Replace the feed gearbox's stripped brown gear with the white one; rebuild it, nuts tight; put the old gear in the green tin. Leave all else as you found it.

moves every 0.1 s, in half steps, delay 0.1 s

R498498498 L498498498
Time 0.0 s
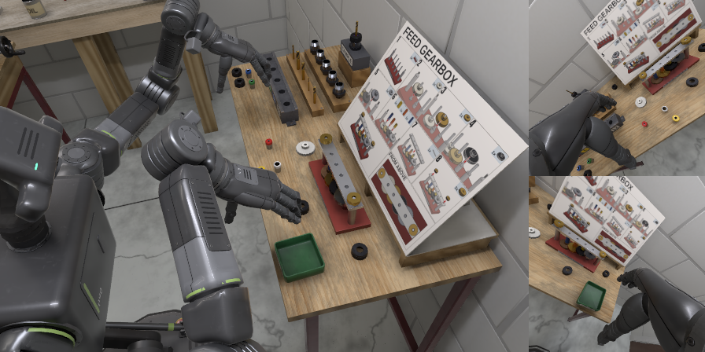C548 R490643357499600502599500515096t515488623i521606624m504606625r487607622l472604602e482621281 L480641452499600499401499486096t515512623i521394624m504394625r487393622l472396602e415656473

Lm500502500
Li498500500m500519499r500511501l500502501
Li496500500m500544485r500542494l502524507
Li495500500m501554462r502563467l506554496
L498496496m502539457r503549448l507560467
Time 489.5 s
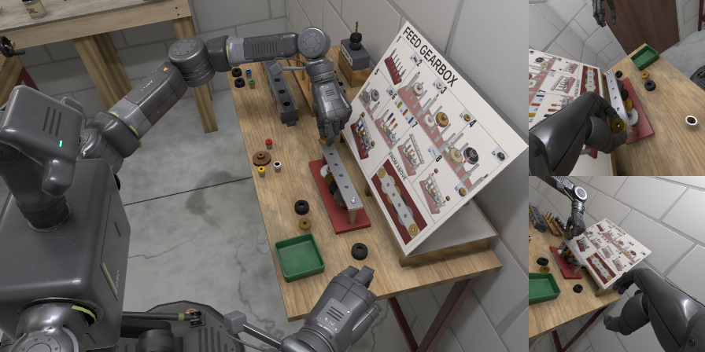C548 R525654319529586541554450568051t515514624i523579626m506579625r490540566l479539559e453649224 L525667429499600500469499595013t516472624i515432625m507455562r490457556l478458551e447630466

L498498500500492500500t500502500i500499500
L498498500500486500500t500503500i500498500
L498498500500470500500t500505500i500496500m500501504r500502502l500501501
L498498500500454500500t499505500m500501506r500502506l501502505e468486523
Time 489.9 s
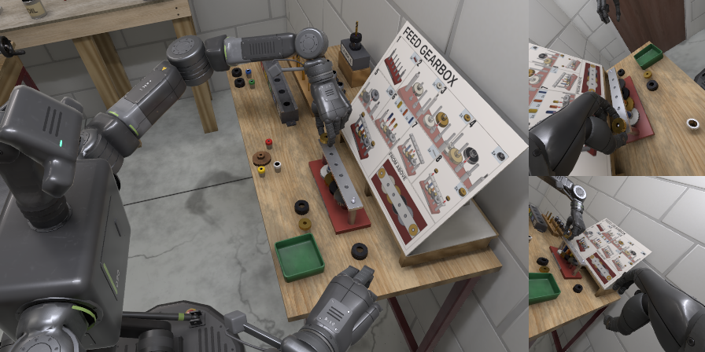C548 R525654319529586541554450568051t515514624i523579626m506579625r490540566l479539559e453649224 L525668429499600500464499593016t516474624i515430626m507455562r490457556l478458551e445630468

L496496500500436500500i500499500m500500506r500500505l500501504e456478526
L496498500500420500500m499500506r500500503l500501503e452472524
L496496498500414498500m499501505r500500502l500500502
L496500498500416500500m500501504r500500502
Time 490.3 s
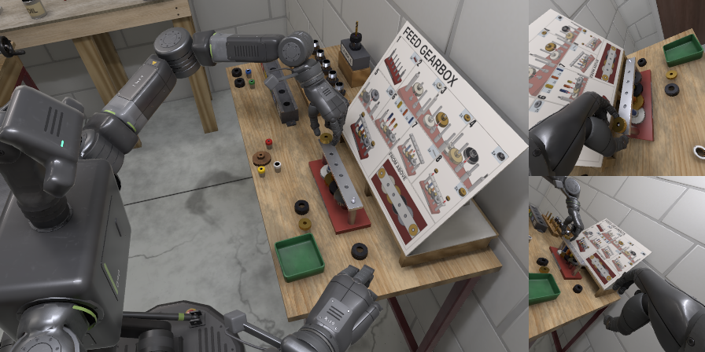C548 R525653319530586541554450568051t515514624i523579626m506579625r490540566l479539559e454649224 L526667429499600500425499567022t515479624i515427626m507456570r490459561l478460555e437625473

L500496496500416500500m500500502r500500502l501500502
L500498498500414500500r500500502e499452482
L498498498500412500500m500500501r500500502l500500502e510450471
L498496498500408500500l500500502e523450458
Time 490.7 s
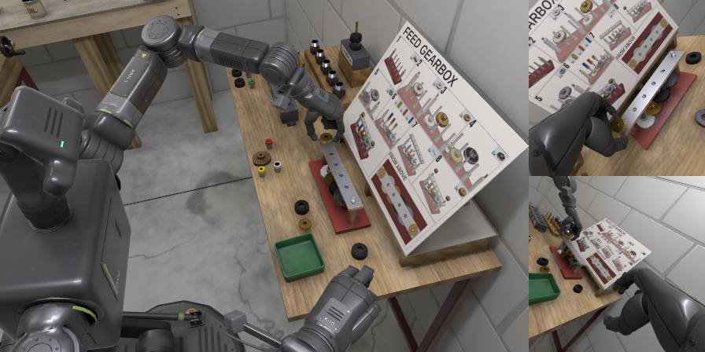C548 R525654319529587541554450568051t515514624i523579626m506579625r490540566l479539559e454650224 L527668429498600500401498511022t515479624i515427626m506456573r490459564l479461558e433617472

L500498500500404500500r500501501e538456447
L502496500500402500500r500501501e552474446
L500496500502402500500e559486441
L498500500502402500500e563488429
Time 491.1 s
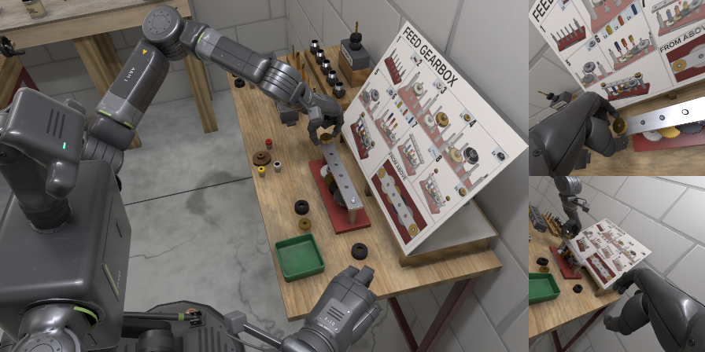C548 R525654319530586541554450568051t515514624i523579626m506579625r490540566l479539559e454650224 L528667430500600498416499445022t515479624i515427626m506457574r490460566l478461560e440609462

L498500498500404502500e560490425
L500498498500408502500e558496425
L500496498500418502500e551504434
L496500498500432502500e542512444
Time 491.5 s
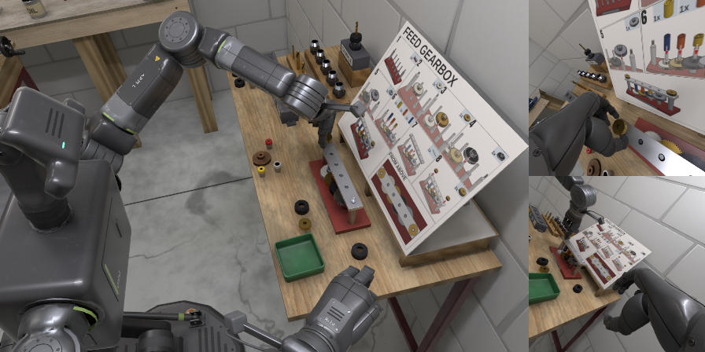C548 R525654319530586541554450568051t515514624i523579626m506579625r490540566l479539559e454650224 L529667431501600499471499404022t515479624i515427626m506457574r490460566l479461560e453607448

L498498498500450500500
L498500500500466500500
L498496502500480500500
hold
